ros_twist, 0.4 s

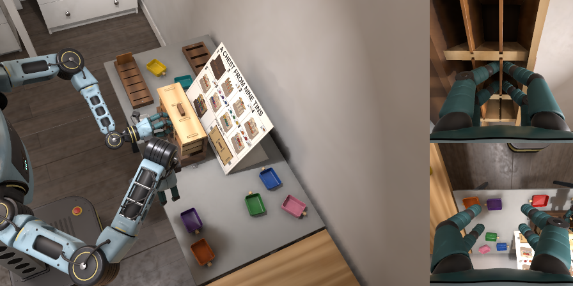R 473 -278 291, 0 0 -100, 0 100 0, 60, tips 19 -38 131, 19 38 131, -19 38 131, -19 -38 131. L 616 30 142, 100 1 0, 0 0 100, 0, tips 19 6 130, 19 -7 130, -19 -8 130, -19 6 131. Base. Camera 341 -724 1352, 27 43 -86, 91 -41 8

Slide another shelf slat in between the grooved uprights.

right_twist: {linear: {x: 0.001, y: 0.000, z: 0.000}, angular: {x: 0.00, y: 0.00, z: 0.00}}
right_gripper: {position: 0.060}
right_thumb: {thumb_x: 0.000, thumb_y: 0.000, thumb_z: 0.000}
right_index: {index_x: 0.000, index_y: 0.000, index_z: 0.000}
right_middle: {middle_x: 0.000, middle_y: 0.000, middle_z: 0.000}
right_ring: {ring_x: 0.000, ring_y: 0.000, ring_z: 0.000}
left_twist: {linear: {x: 0.000, y: 0.000, z: 0.000}, angular: {x: 0.00, y: 0.00, z: 0.00}}
left_gripper: {position: 0.002}
left_thumb: {thumb_x: 0.000, thumb_y: 0.055, thumb_z: 0.026}
left_index: {index_x: 0.000, index_y: -0.092, index_z: 0.062}
left_middle: {middle_x: 0.000, middle_y: -0.093, middle_z: 0.064}
left_ring: {ring_x: 0.000, ring_y: 0.091, ring_z: 0.063}
cmd_vel: {linear: {x: -0.001, y: 0.000}, angular: {z: 0.000}}
